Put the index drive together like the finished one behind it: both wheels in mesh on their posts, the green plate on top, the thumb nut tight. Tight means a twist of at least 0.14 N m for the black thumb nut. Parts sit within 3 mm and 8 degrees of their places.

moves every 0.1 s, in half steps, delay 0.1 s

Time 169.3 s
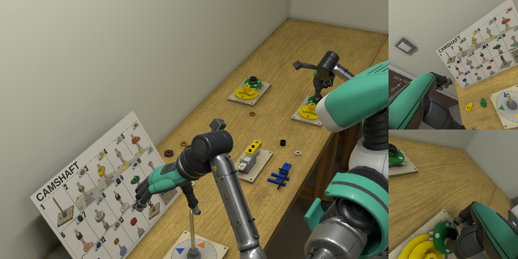C535 R605749657499600501519499598009t515529624i515564625m507544564r490541557l478542552e667742597 L478688450500600500595500469096t515512623i521394624m504394625r487393622l472396602e532699391

R503500501500506500500
R503500501500510500500
R502500499500512500500r500502499
R502500499500512500500
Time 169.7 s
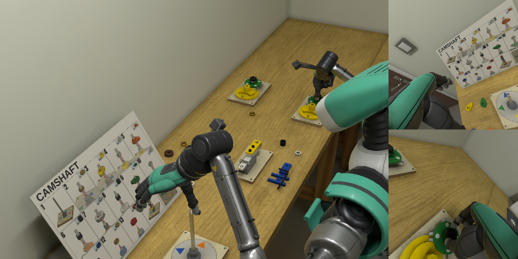C535 R605749658499600502524499597010t514529624i515564625m507545563r490542556l478542551e666742598 L478688450500600500595500469096t515512623i521394624m504394625r487393622l472396602e532699391

R503500501500510500500
R502500499500510500500
R502500499500512500500
R504500499500512500500
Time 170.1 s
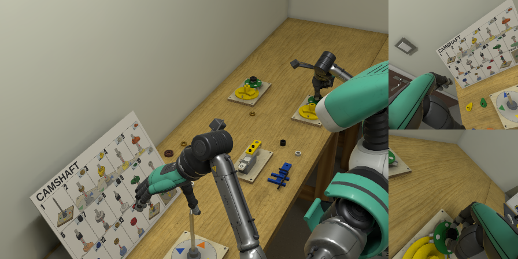C535 R604749658499600502530499595010t512529624i515564625m507545563r490543556l478542551e665741599 L478688450500600500595500469096t515512623i521394624m504394625r487393622l472396602e532699391

R504500500500510500500
R504500500500510500500
R502500499500512500500
R502500499500512500500e497490508
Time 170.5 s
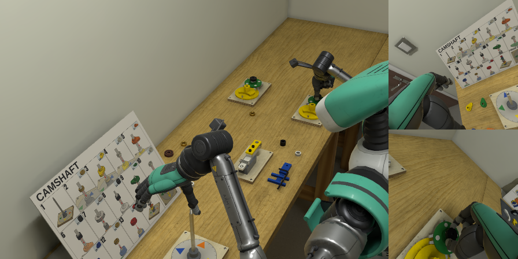C535 R605749658499600502537498593010t512529624i515564625m507545563r490543556l478542551e664741599 L478688450500600500595500468096t515512623i521394624m504394625r487393622l472396602e532699391

R502500499498512501500t509538482e502484510
R502500499498510501500e506478510
R502500499500510500500e508474510
R502500499500510500500e511470511
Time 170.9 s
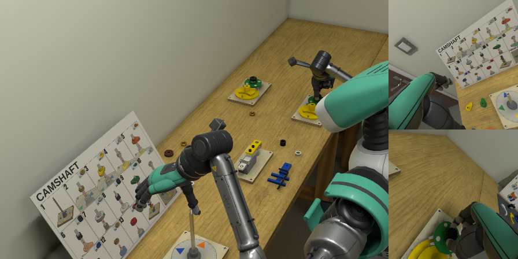C535 R604749658499600502543499590010t511529623i515564625m507545563r490543556l478542551e665737601 L478688451500600500595500468096t515512623i521394624m504394625r487393622l472396602e532699391

R502500499500512500500t512538482e509468512
R502498499499512498500e507468512
R502498499499512498500e506470510
R504498499498510501500
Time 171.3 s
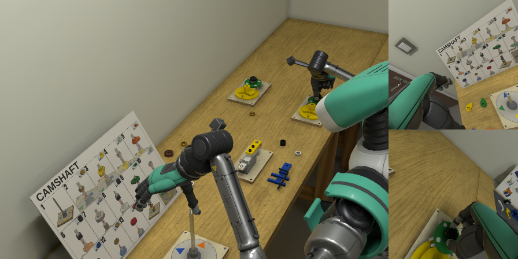C535 R604749658500600502549498587010t510529623i516564625m507545563r490543556l478542551e666731603 L478688451500600500595500468096t515512623i521394624m504394625r487393622l472396602e532699391

Re504486505
R502498499500504500500t514538481i507464481
R502498499500500500500e497502499
hold
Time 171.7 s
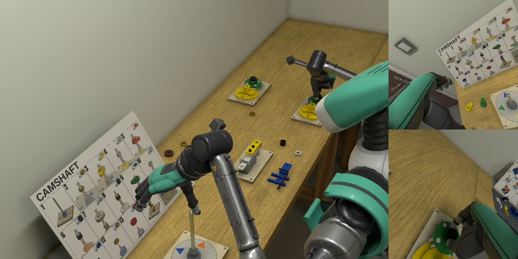C535 R604749658499600502551499586010t510529623i516563625m507545563r490543556l478542551e667729604 L478688451500600500595500468096t515512623i521394624m504394625r487393622l472396602e532699391

Rt515539481
hold
hold
hold
Rt516539481
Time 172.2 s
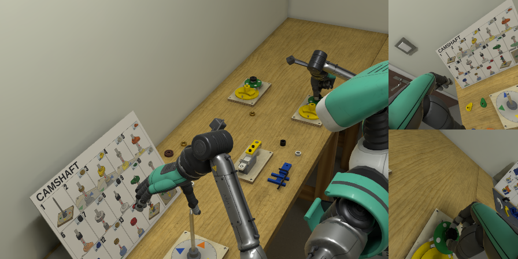C535 R605749658499600501551499586010t510529623i516563625m507545563r490543556l478542551e667730604 L478688451500600500595500468096t515512623i521394624m504394625r487393622l472396602e532699391

hold
hold
hold
hold
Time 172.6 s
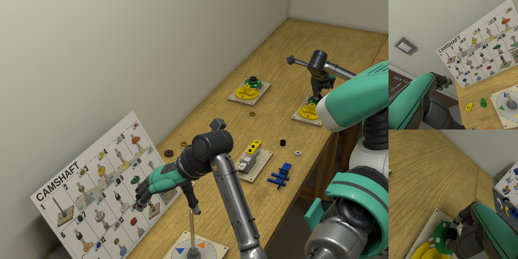C535 R605749658499600501551499586010t512529624i516563625m507545563r490543556l478542551e667730604 L478688451500600500595500468096t515512623i521394624m504394625r487393622l472396602e532699391

hold
Rt515540480i507465482
hold
hold
hold
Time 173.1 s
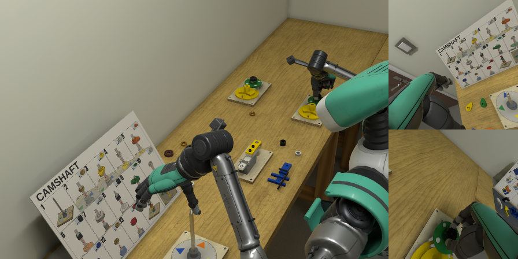C535 R605749658499600501551499586010t513529624i515564625m507545563r490543556l478542551e667730604 L478688451500600500595500468096t515512623i521394624m504394625r487393622l472396602e532699391

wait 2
Rt515540480
hold
Rt515539482i507467484
Rt508520494i503483494
Rt499500500i500500501
Rt500499500i500501500
Rt501499500i500501500
Rt502498499i500501499
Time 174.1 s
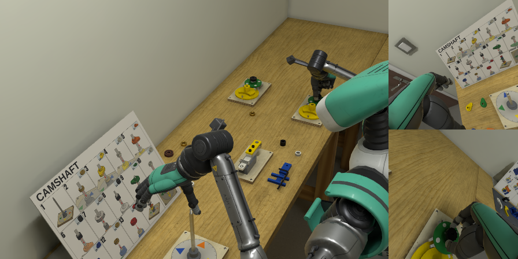C535 R605749658499600501551499586014t512527624i516566625m507545563r490543556l478542551e666730604 L478688450500600500595500468096t515512623i521394624m504394625r487393622l472396602e532699391

Rt501497500i500502500
Rt501493500i499507500m500499505r500499502l500499501
Rt501495500i499508500m500500506r500498506l501498505
Rt502497500i500504500m500500506r500498504l500499504
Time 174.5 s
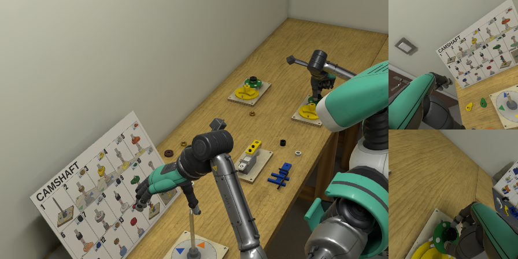C535 R605749658499600501551499586022t513521624i515572625m507544567r490542558l478540553e666730604 L478688450500600500595500469096t515512623i521394624m504394625r487393622l472396602e532699391

Rm500500506r500499507l500499503
Ri500498500m499499505r500499505l501498503
Rt501501500i500499500r500499505l501499503
Rm500500502
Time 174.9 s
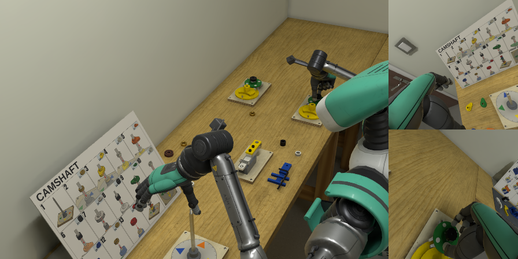C535 R605749658499600501551499586022t515521624i515572625m506543573r490540565l479538557e666730604 L478688450500600500595500468096t515512623i521394624m504394625r487393622l472396602e532699391

Rl500500501
Rl500500501
Rl500500501
R500494500
R500490500e502486506
R500484500
